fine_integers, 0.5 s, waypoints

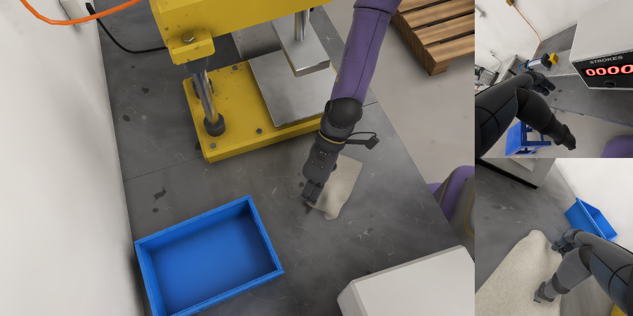R 256 -502 17, -3 -1 -100, 99 -11 -3, 75, tips 16 -6 105, 26 85 107, 7 85 107. L 353 -42 226, -8 0 -100, -100 0 8, 83, tips 17 11 104, 26 -92 107, 7 -92 107. Camera 618 -421 868, -35 -30 -89, -48 87 -11
25602,-50155,1680,-23310,-20884,408,7490,1634,-573,10536,2632,8477,10660,718,8477,10660,35305,-4154,22594,21818,-21812,-813,8260,1681,1082,10423,2632,-9182,10655,718,-9182,10655

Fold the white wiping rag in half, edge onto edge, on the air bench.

23996,-50130,1118,-23572,-21112,-10,7357,1630,-478,10548,2632,8322,10696,718,8508,10675,35303,-4170,22594,21819,-21813,-810,8260,1681,1083,10423,2632,-9182,10655,718,-9182,10655
